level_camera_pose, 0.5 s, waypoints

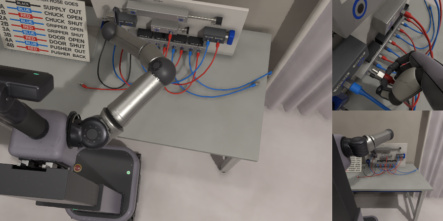R -188 1302 737, -33 80 50, 88 46 -15, 2, tips 15 27 90, 16 47 91, 6 37 53, -8 35 47. Base. Camera 2281, -2 95 30, 100 2 0
R453825434467580550588546485002t500500500i500500500m500500500r500500500 B500500500

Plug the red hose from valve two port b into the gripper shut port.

R454826439467578553588546487000t502515493i503486492
